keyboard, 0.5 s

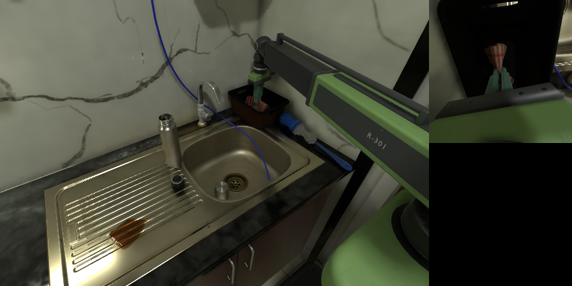R 196 537 980, -1 100 0, -77 0 -64, 7. Camera 1479, -2 63 77, 100 3 0

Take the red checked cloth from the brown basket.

> r50 x3
